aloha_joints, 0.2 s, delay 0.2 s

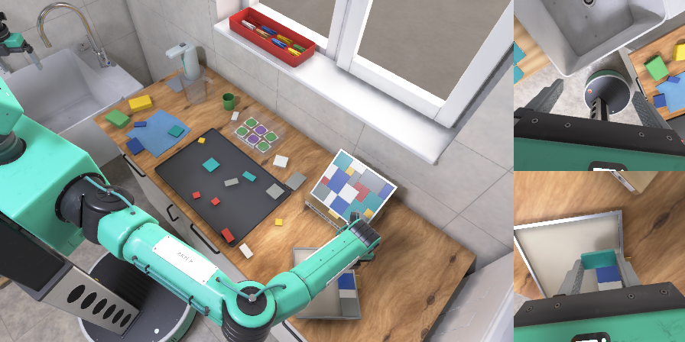R joints 59 95 -78 76 -82 73 -53, 383 -788 67, 0 1 -100, 55 -84 -1, 51. L joints 106 98 -80 123 -77 112 -116, 348 506 304, 0 0 -100, 59 -80 0, 110. Torso joints 693. Base. Camera -38 -731 1065, 48 29 -83, 52 -85 0
[1.847, 1.704, -1.398, 2.150, -1.344, 1.962, -2.018, 1.00, 1.031, 1.666, -1.363, 1.334, -1.433, 1.267, -0.930, 0.46, 0.693, 0.000, 0.000, 0.000]

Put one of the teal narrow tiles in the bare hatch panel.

[1.847, 1.705, -1.398, 2.151, -1.344, 1.962, -2.018, 1.00, 1.002, 1.629, -1.389, 1.257, -1.411, 1.212, -0.935, 0.42, 0.693, 0.000, 0.000, 0.000]
